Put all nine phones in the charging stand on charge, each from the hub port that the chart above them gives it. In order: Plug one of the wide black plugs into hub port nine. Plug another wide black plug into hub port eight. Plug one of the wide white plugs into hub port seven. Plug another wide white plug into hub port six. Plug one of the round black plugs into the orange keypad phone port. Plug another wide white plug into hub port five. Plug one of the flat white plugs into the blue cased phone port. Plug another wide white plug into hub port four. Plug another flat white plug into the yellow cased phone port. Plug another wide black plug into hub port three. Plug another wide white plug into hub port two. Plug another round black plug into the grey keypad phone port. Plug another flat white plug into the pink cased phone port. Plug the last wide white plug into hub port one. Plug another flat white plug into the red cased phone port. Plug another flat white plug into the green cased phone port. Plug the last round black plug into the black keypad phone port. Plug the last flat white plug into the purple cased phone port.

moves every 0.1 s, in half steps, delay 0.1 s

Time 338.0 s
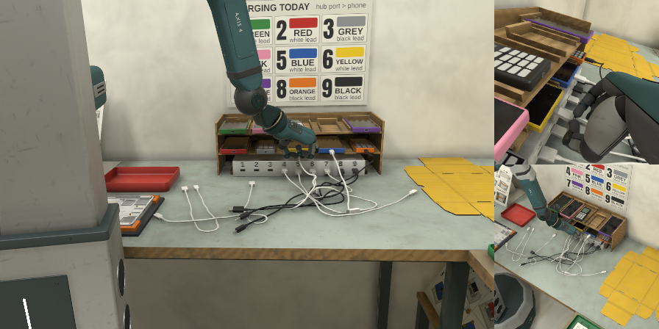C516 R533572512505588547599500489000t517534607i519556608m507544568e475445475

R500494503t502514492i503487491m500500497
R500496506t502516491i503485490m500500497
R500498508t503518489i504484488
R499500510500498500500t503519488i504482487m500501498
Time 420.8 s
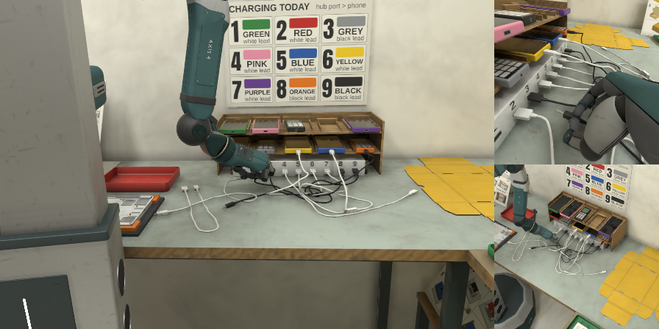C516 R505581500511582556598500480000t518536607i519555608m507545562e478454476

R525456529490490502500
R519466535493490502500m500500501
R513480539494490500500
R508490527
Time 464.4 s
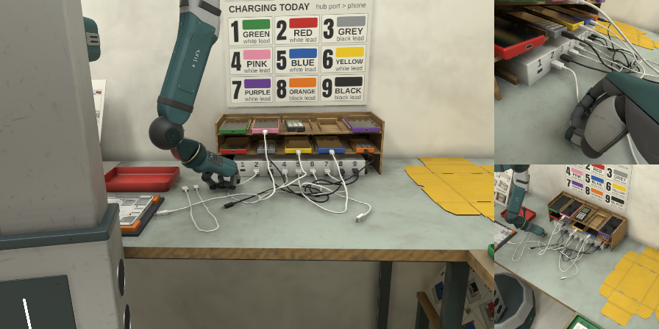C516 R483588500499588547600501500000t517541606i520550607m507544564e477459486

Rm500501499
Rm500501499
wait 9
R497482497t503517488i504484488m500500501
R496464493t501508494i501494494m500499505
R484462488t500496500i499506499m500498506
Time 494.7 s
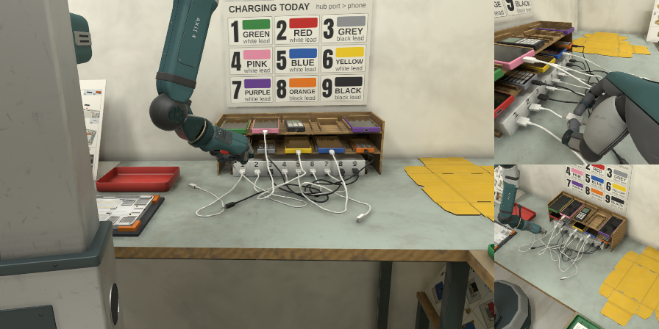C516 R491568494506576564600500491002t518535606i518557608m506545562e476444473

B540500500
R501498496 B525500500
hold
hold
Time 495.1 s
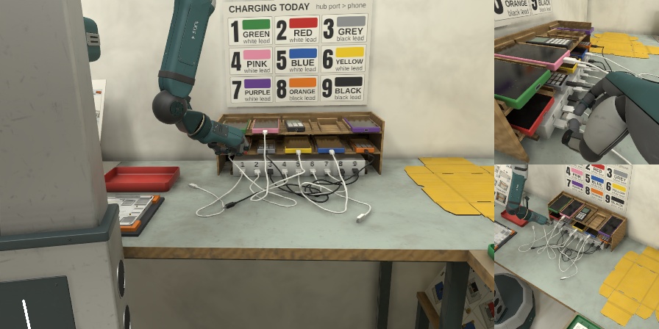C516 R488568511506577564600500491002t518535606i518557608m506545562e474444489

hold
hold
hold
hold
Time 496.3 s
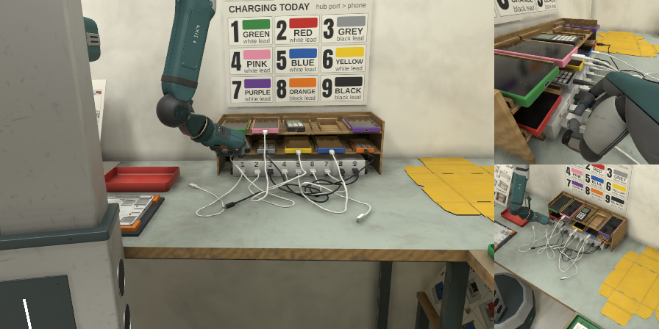C516 R489570514504577564600501492002t518535606i518557608m506545562e473446491

R526520481487504507500
R538526478483504512500
R542528482481504515500t501511494i502490494
R542528487481502515500t502513493i503488493
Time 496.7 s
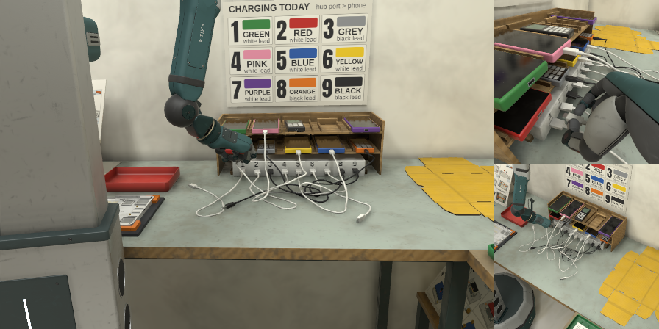C516 R493574511503580560599504491002t519535606i518557608m506545562e475445488

R539528493483500515500t502515491i503486491
R530528498489498509500t502517490i503485489
R518526501t501519488i500482488
R508516500i503482488
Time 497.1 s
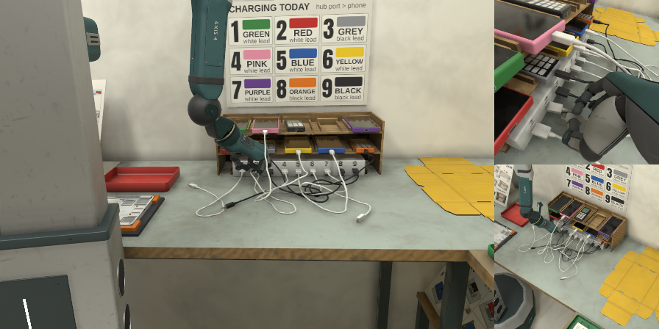C516 R501581509493587549598514489001t518535606i520557608m506545562e477445484

Rt501515491i503486491
Rt500511494i502489494m500500499
Rt500510495i502490495
hold
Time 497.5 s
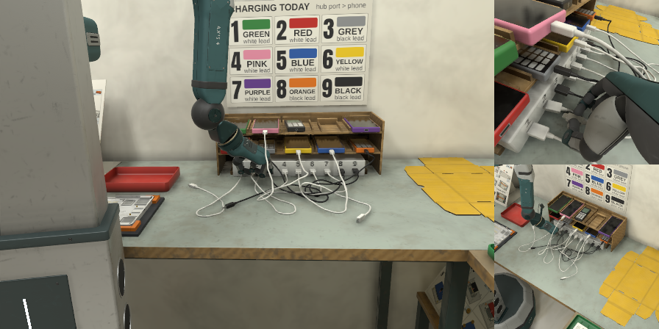C516 R502583509493587548599513489001t518535606i519557608m506545562e477447484

Ri502490494m500500501
hold
hold
hold
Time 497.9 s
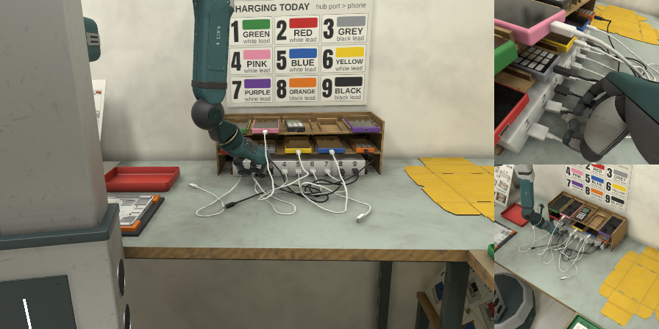C516 R502583509493587548599513489001t518535607i519557609m506545562e477447484

hold
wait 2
R501500501
R504502504499500501500
R506502505
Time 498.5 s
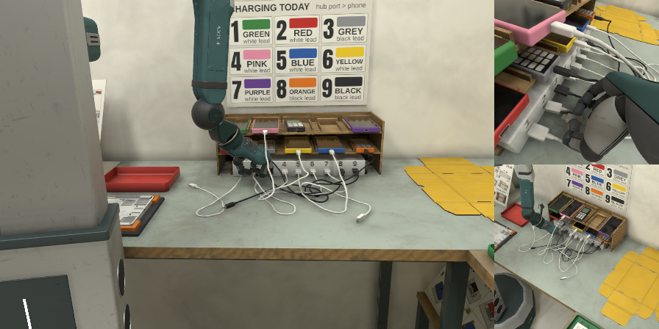C516 R502583509493587548599513489001t518535606i519557609m506545563e477447484

R504500507
R502500507500498500500
R500500506
R499500504
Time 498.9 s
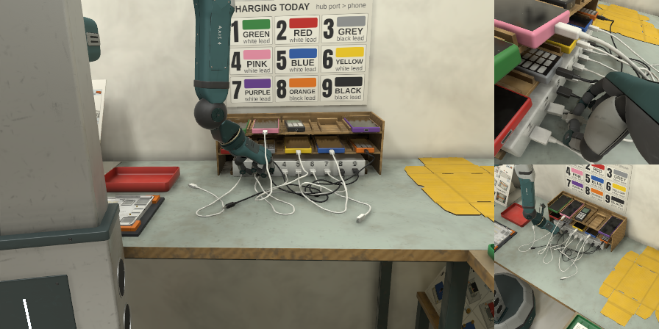C516 R503583510493587548598514490001t518535606i519557609m506545563e477447485

R497500506500498500500t501512494i501488493
R497500506t502514492i502486491
R497502506t503516491i503484490
Rt503518489i504483488
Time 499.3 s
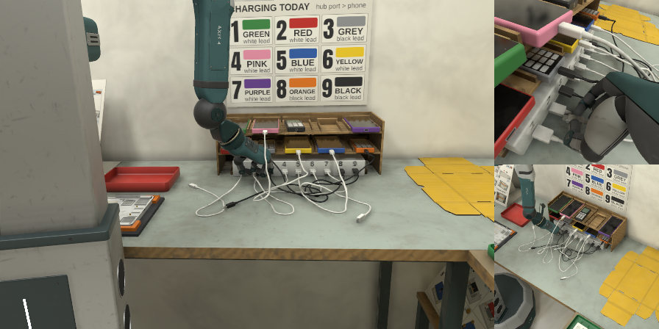C516 R502583511492587548599514490001t516535606i518557609m506545563e477447485

R500500506500498500500t503520488i504481487
R499500507t504521487i505480486
hold
hold
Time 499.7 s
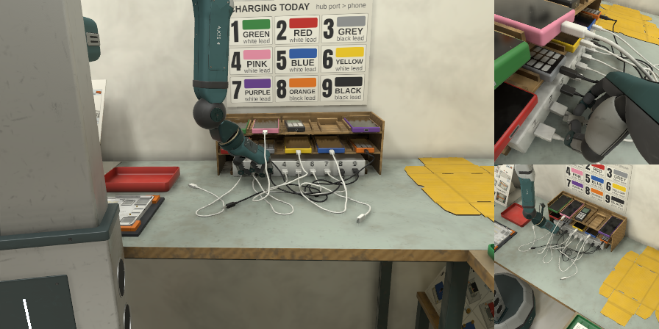C516 R502584512492587548599514491001t516535606i518558609m506545563e477447486

hold
R504500504
R504498504
hold
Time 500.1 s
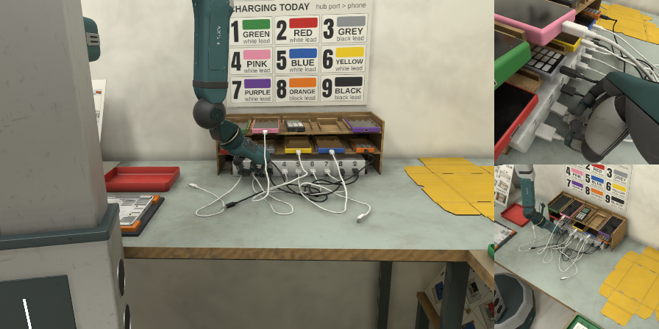C516 R502584512492587548599514491001t515535606i518558609m506545563e477447486

R504496504
hold
R506496505
hold
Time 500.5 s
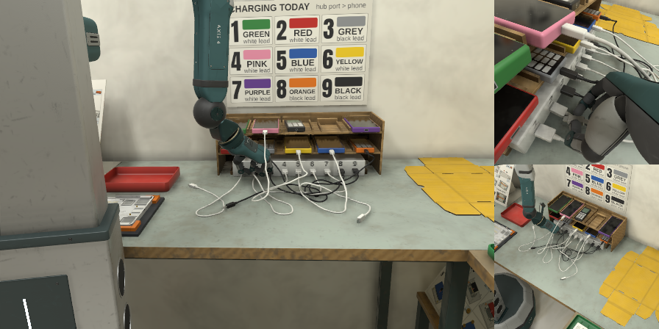C516 R502583512491587548599515491001t515535606i518558609m506545563e476446486

hold
hold
R503496506
hold
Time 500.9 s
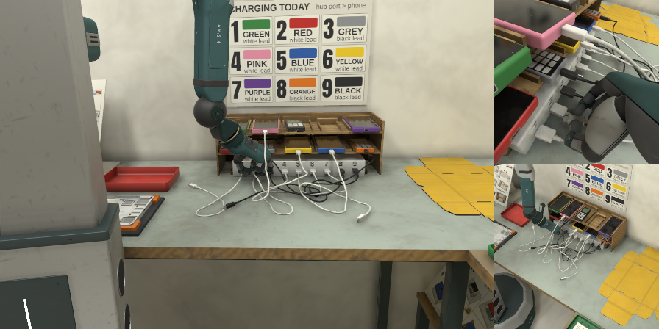C516 R502583512491587548599515491001t515535606i518558609m506545563e476446486

R504496501
R504496498
R500496494499500499500
R494490489501502499500
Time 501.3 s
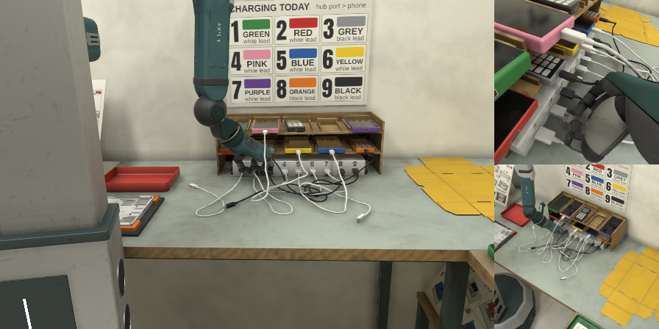C516 R502582512492588548599514491001t516535606i518558609m506545563e476446485

R478476485508506494500t504517490i504483489
R461464486519510488500t503513493i503487492m500500499
R449460496525508485500t503511494i503489493
R447462510525504485500t503513493i503487492
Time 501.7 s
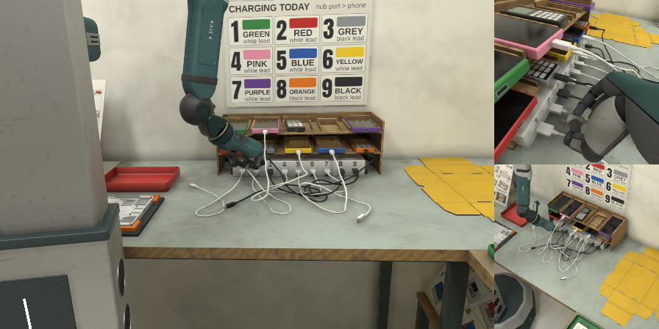C516 R497576509499583556599509487001t516535606i518557609m506545562e476444485

R457472525521498489500t503515491i503485490
R468486534515496492500t502517490i501484489m500500501
R484494523508496497500
R493498510t502515492i503486491
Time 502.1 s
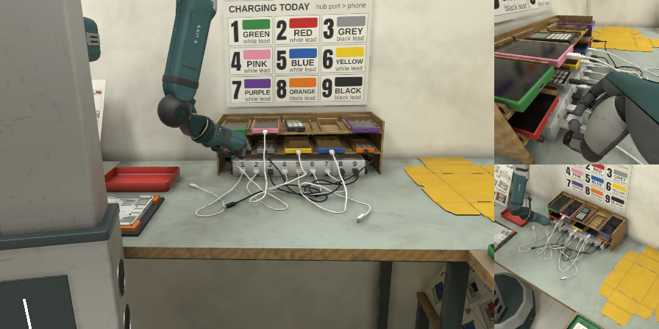C516 R489571514504575566599504489001t517535607i519557609m506545562e473446490

Rt502511495i502490494m500500499
Rt502510495
Ri501490494m501500500
R500500506500498500500m500500501
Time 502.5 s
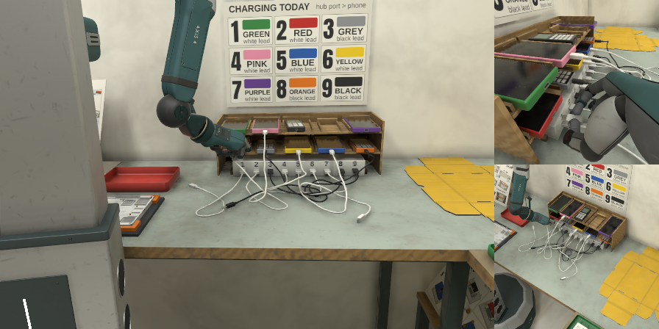C516 R489571515504575567599504489001t517536607i521557609m506545562e473446491

R502500510499496499500
R503498511
R503498511
R500500508500498500500
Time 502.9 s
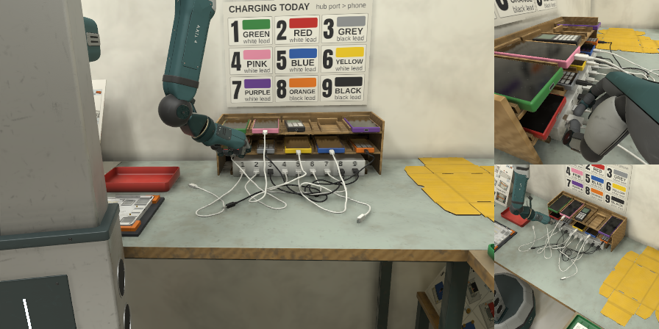C516 R489570517503575566600503491002t517535607i518557609m506545563e472446492

hold
R500500500
hold
hold
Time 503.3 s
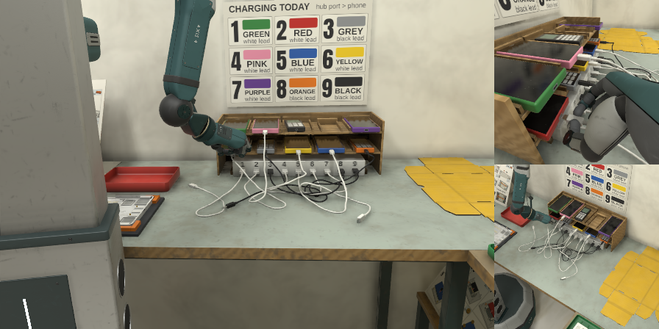C516 R489571518503575566600503492002t517535607i518557609m506545563e472446492

hold
R500498500497496497500
R499498501494494495500
R497498503497494494500
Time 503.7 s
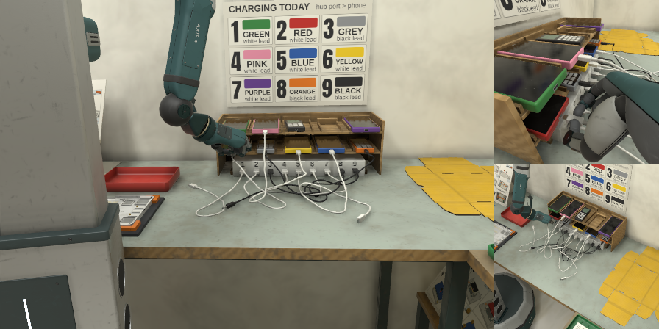C516 R490570518503576565600502494002t517535607i518557609m506545563e472445492

R500500506
R499500507500498500500
R500500508
R500500508500498500500t500511494
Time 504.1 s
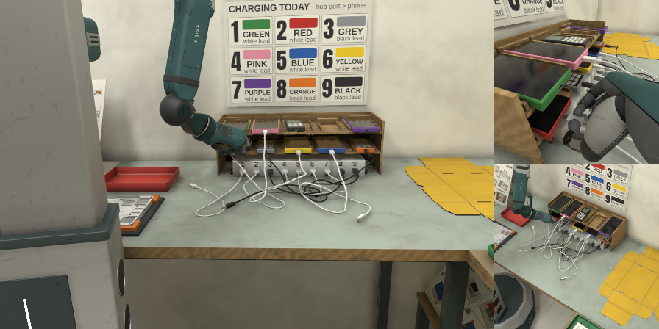C516 R489570519503577564600500496002t517535607i518557609m506545563e471445493

R499500510t501512494i503489493
Rt501514492i503487491
Rt502515491i502485490
Rt503516491i500483489
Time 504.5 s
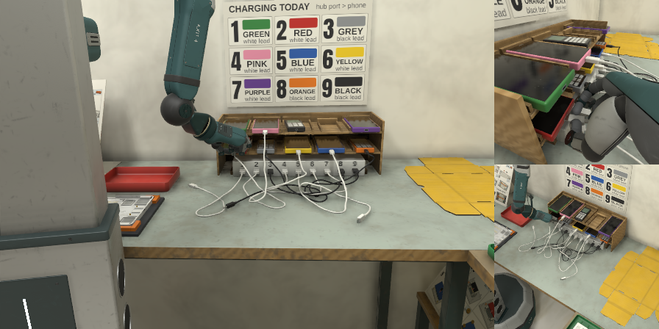C516 R489570520502576565600500497000t515536606i520558609m506545563e471445493

Rt505518489i503481487
Rt505519488i503479485
hold
R499502504502502504500i504479485
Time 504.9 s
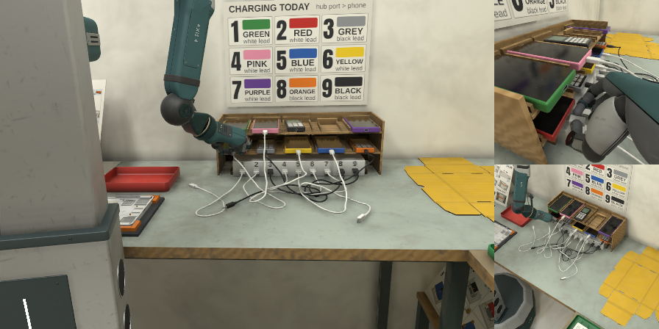C516 R489570520502576565600500497000t514536606i519558609m506545563e471445494

R499502507504506507500
R499502507506506508500
R499504510504504504500
R499502513
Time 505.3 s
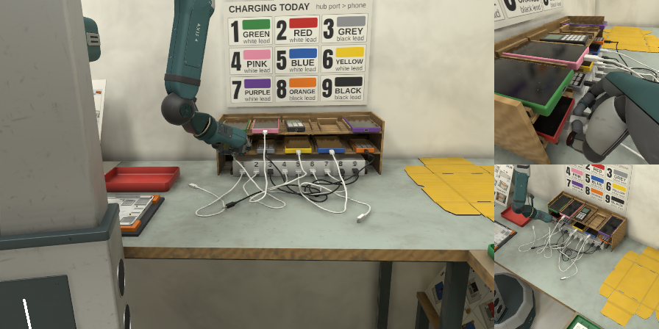C516 R489570520501575567600504493000t513536606i519558609m506545563e470445494

R499502513501500501500
hold
hold
R499500501
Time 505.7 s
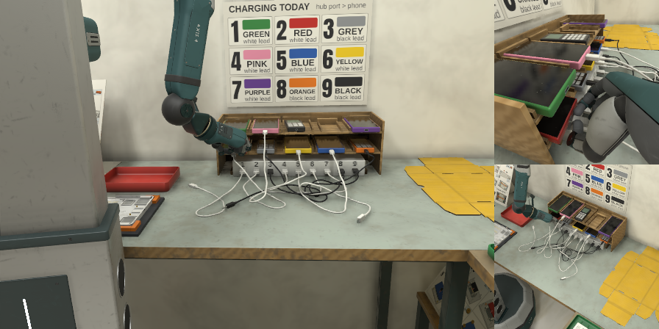C516 R489570521501573568600506493000t513537606i518559609m506545563e470445494

R499500499
R499502499
hold
hold
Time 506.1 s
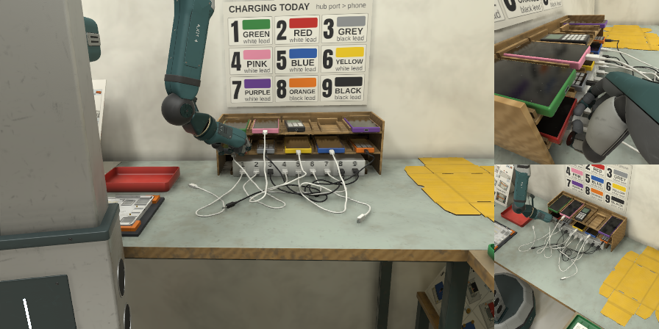C516 R489570521501574568600505493000t513537606i518558609m506545563e470445494

R499500501500500500500
hold
hold
hold
R500500500
Rt507519489i504479484
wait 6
Rt506516491i503482487
Rt502506497i501492496
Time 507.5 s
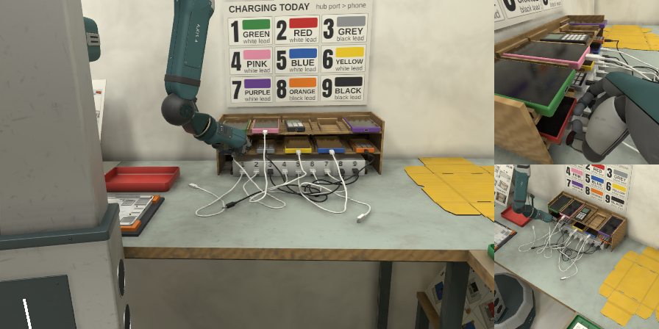C516 R489570521501574568600505492000t514537606i519558609m506545563e470445494

Rt500499500i500501500
R500500500t500497501i500503500
Rt500494501i500505500
Rt502492501i499509499m500499505
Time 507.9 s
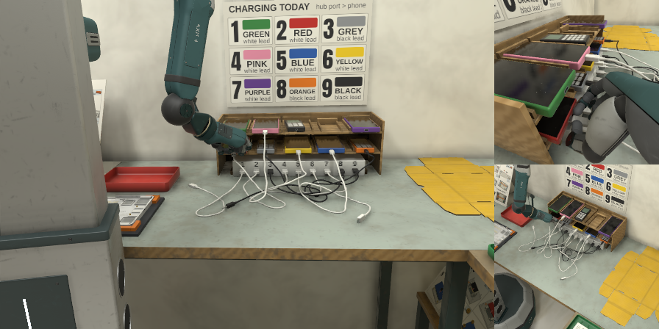C516 R489570521501574568600505492003t514535606i519560609m506545563e470445494

Ri499505499m500499506
Rt503498500m500500506
Ri499499499m500500506
Rm500499505
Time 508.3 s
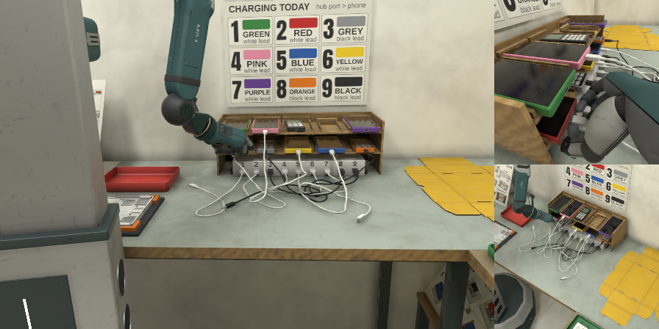C516 R489570521501574568600505492012t516529607i518566608m506545569e470445494

Rm500499504
R500502489497498497500
R499504477494498495500
R499506475494498495500m500500501
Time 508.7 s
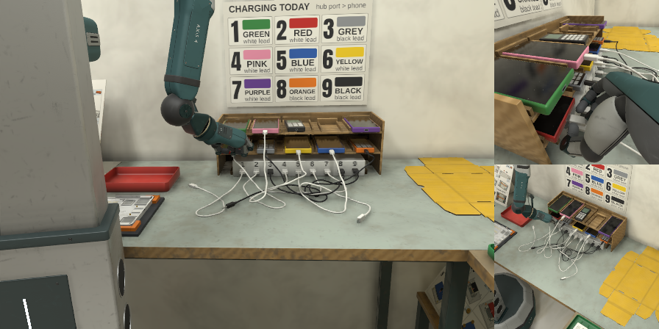C516 R489571520502575566600504493010t517529607i517565608m506543573e471445494

R499506477494498495500
R500504486
R500502494499500499500
hold
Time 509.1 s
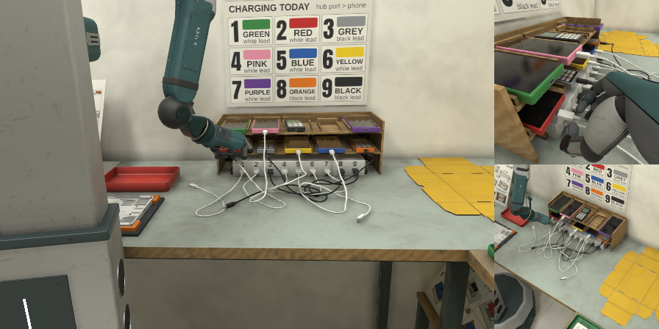C516 R489572516504577564600500494010t517529607i517565608m506543574e472447492

hold
Rt501504500i501495500
hold
Rt500504500i500495500
Ri500495500
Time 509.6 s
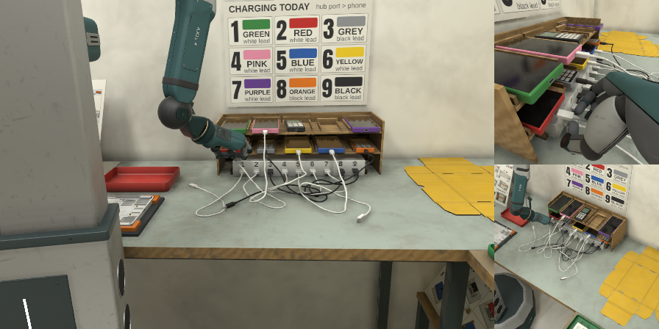C516 R489572516504577564600500494006t518532607i518562608m506543574e472447492

Rt500502500i501495500
Ri501495500
Rt500503500i500500499
Ri499501500
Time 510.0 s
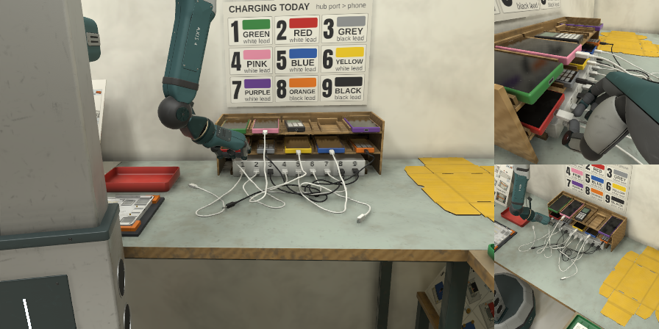C516 R489572516504577564600500494000t518535607i519557608m506543574e472447492

Rt501505496i501493496m500500499
Rt502511492i503486492m500500497
hold
Rt501508495i502491495m500500497
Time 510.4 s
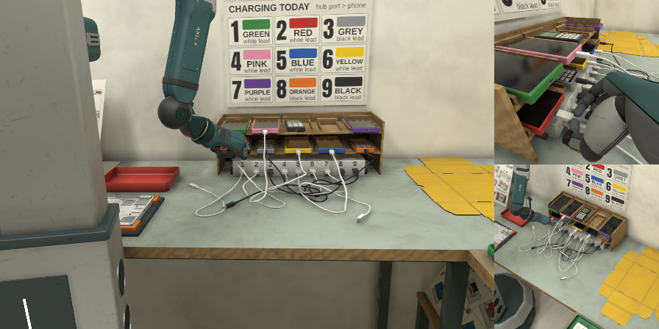C516 R489572516504577564600500494000t518535606i519556608m506543572e472447492

Rm500500497
R499496501t501509495i502490495m500500497
R497492503501500499500t501511494i502488494m500500497
R499494504t501513492i502487492m500500497
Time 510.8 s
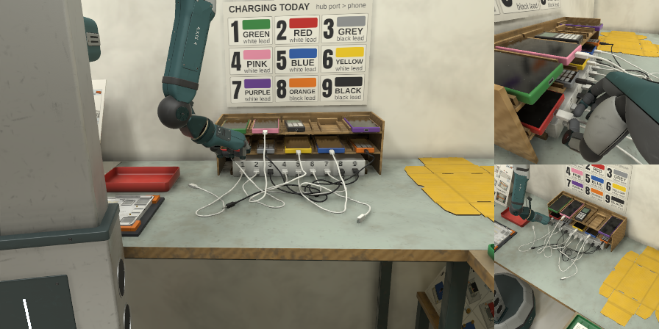C516 R489572516504577564600500494000t518535606i519556608m506544569e472447492

R500496508500498500500t501515491i503485491m500500497
R502498510t502517489i503484488m500500497
R503500511t502519488i503482487m500500497
R505500513501498499500t503519488m500501498
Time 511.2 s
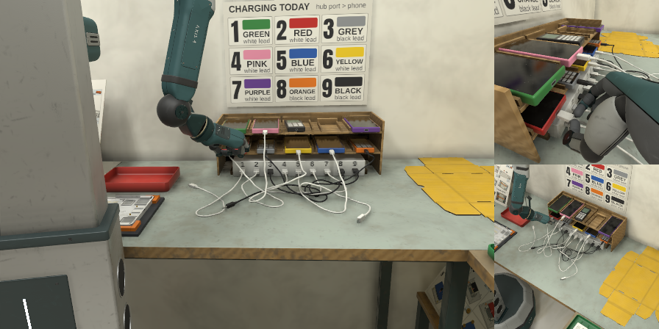C516 R488571516503577564600500494000t517535606i519556608m507544566e472446492

R505500513i504482488m500501498
R505500513500498500500t503520487i504481487m500501499
R505500515
hold
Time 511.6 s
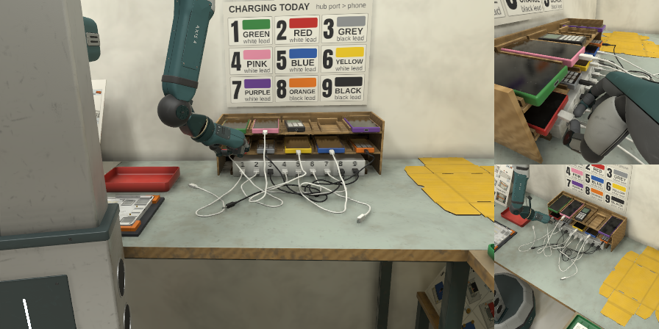C516 R488571517503576564600501495001t516535606i519556608m507545563e471446493

hold
R504500507
R506500500
R504500498499500499500
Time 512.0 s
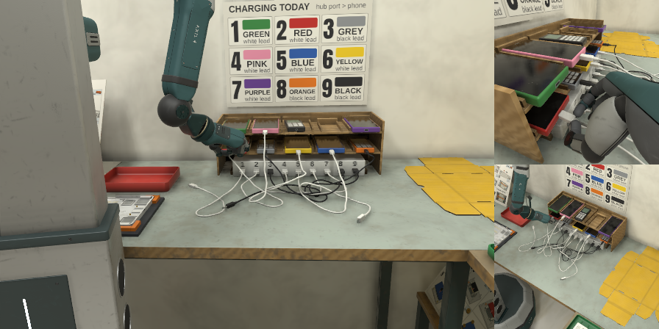C516 R488571517503576565600500495001t515535607i519556608m507545563e471446493

hold
R503500500
hold
Rt504517490i504484489
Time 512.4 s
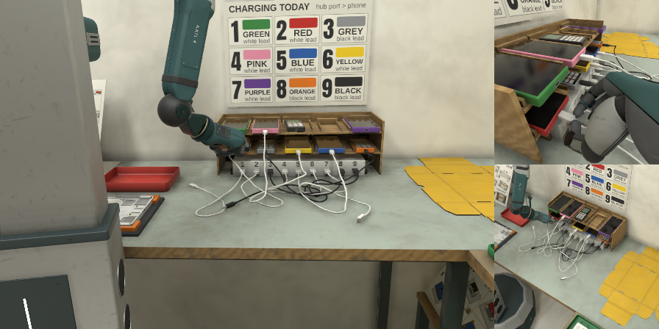C516 R488571517503577564600500495001t515535607i519556608m507545563e471446493

Rt501507497i501493497
Rt500499500i500501500
Rt500497500i500503500
Rt500495500i500505500
